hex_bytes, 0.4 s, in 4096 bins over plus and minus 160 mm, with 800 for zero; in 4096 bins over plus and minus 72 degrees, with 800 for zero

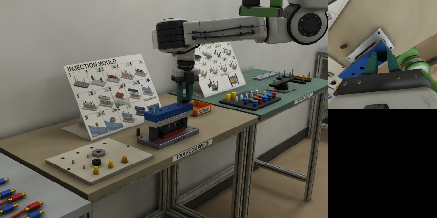R 88 432 1529, 0 100 0, 93 0 36, 29. Base. Camera 570, 1 30 96, 100 -2 0

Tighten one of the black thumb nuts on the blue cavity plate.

7FC7FE7F880080084E896800800800
